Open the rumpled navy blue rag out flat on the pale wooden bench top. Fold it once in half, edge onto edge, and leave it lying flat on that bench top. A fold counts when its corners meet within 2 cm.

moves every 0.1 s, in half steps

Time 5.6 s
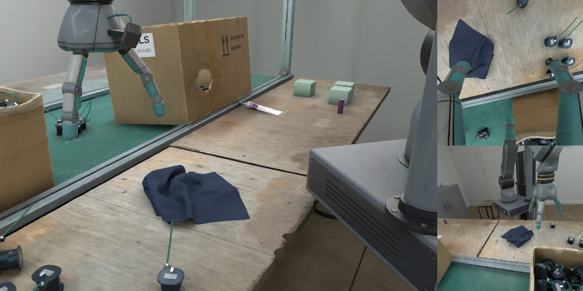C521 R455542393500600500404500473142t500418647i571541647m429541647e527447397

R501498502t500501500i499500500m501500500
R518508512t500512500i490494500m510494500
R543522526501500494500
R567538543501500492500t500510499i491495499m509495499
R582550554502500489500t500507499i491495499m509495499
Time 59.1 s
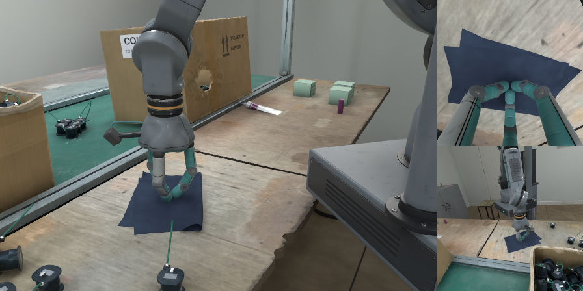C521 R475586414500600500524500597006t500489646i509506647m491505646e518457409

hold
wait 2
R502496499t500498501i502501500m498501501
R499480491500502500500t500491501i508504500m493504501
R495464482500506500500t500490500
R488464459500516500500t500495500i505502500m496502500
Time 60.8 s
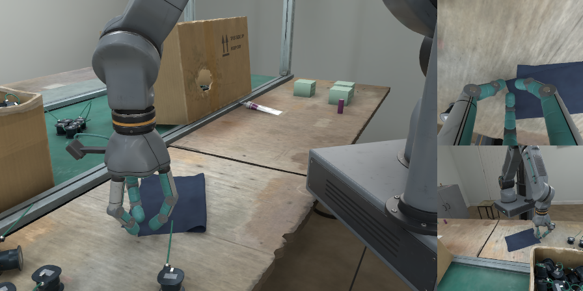C521 R468584386500600500556499583020t500482647i516509646m484509647e516459391

hold
hold
R500502500
R499506498
R499510498
R500510500
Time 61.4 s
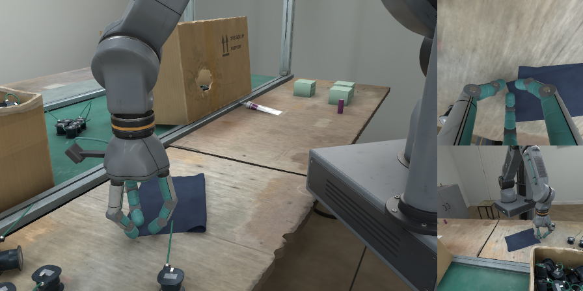C521 R467585386500600500556500583020t500482647i516509646m484509647e515460391

R501510502
R501510502
hold
R501498502
hold
Ri500499501
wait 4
Ri501500500
Rt500506500i495497500m505498500
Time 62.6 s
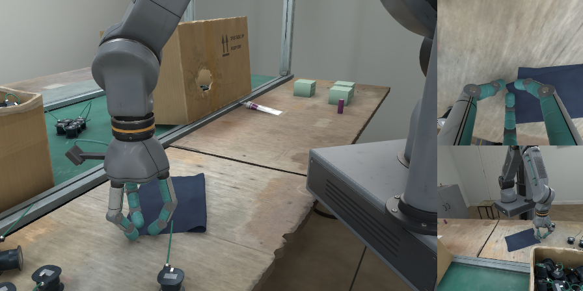C521 R467586386500600500556500583019t500482647i515509647m484509647e515460391

hold
Rt500506500m505497500
Rt500506500i495497500m505497500
Rt500506500i495497500m505497500
Rt500506500m505497500
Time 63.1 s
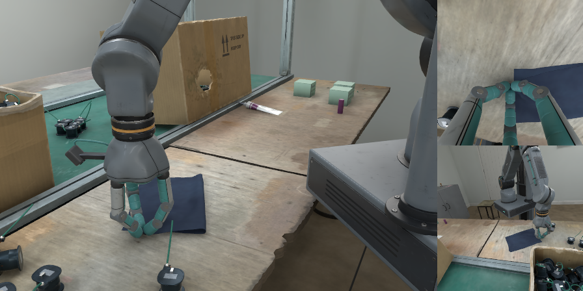C521 R467586386500600500556500583004t500491647i509505647m491506647e515460391

Rt500506500i495497500m505497500
Rt500507499i494497499m506496499
Rt500503498i495497499m502498498
Rt500510495i490494494m510493494
R501502502t500516492i484491490m517490490
R502500499t500519490i480488486m522487486
Rm521487486
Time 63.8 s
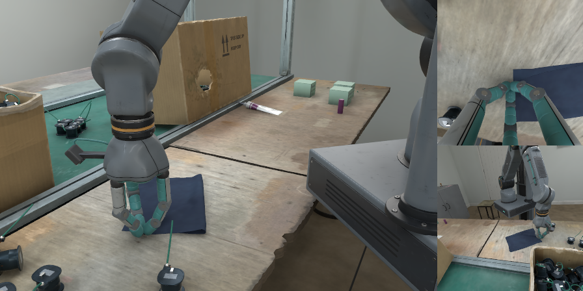C521 R467585386500600500556500583000t500493649i506504648m493505648e515460391

hold
R501500502
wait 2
R501488502
R500478503498500501500
R495468506
R491466511
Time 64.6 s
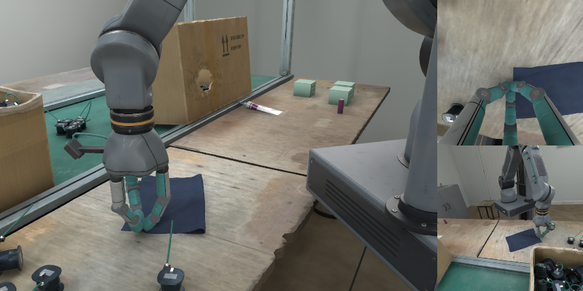C521 R467583386500600500556500583000t500493649i506504648m493505648e516458392

R483476517
R477486523
R476494525
R477496523
R484498516
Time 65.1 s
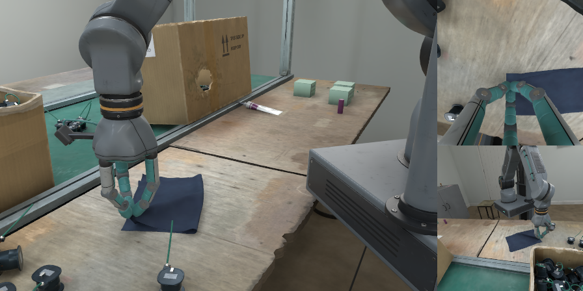C521 R463580390500600499556500583000t500493649i506504648m493505648e516459394

hold
R500498503
hold
hold
R499506496
R497516492
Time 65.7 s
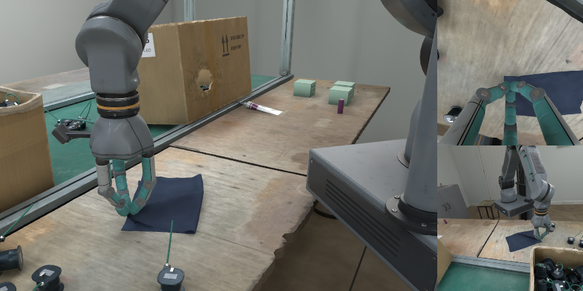C521 R461580391500600500556500583000t500493649i506504648m493505648e515459395

R499524491
R500526493
R500518497
hold
hold
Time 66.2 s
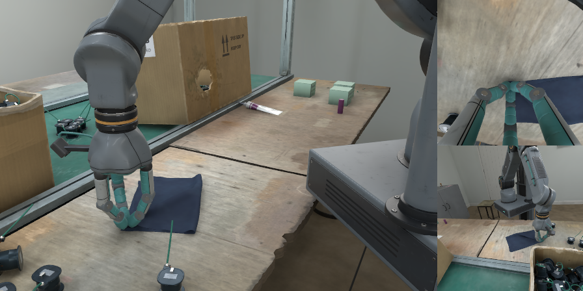C521 R460584390500600500556500583000t500493649i506504648m493505648e513462394

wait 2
Rt500512492i487492490m514491490
Rt500499496i499499496m502498495
Rt500491498i507504498m494503498
Rt500490499i509505499m492504499
Rt500491501i509506501m492504501
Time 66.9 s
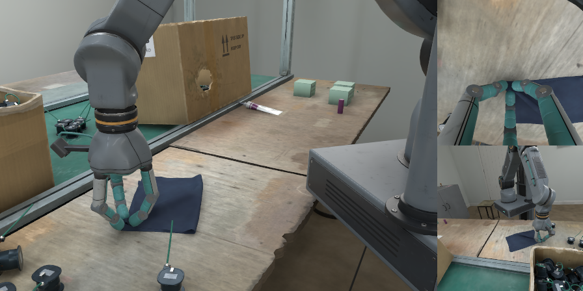C521 R460585390500600500556500583014t500485646i513507646m487507646e513462394

Rt500496500i504503501m496502501
Rt500499500i501501501
Rt500501500
Rm501500500
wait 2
R504478509502498499500
R505460521502496499500
